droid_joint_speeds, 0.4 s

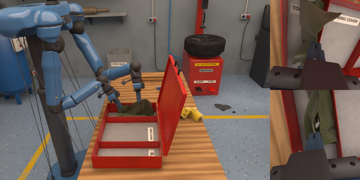R joints -34 -16 127 -14 -87 32, 384 -76 95, 46 2 -89, 0 -100 -2, 2. L joints -32 26 90 8 -105 36, 514 -95 153, 8 -21 -97, 0 -98 21, 2. Torso joints 762. Base. Camera 547 -1281 834, -4 89 -45, 100 3 -4

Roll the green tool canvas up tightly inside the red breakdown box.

[0.28, 0.10, 0.26, 0.34, -0.39, -0.22, 1.00, 0.04, 0.10, -0.17, 0.04, 0.02, -0.05, 0.98, 0.000, 0.000, 0.000, 0.000]
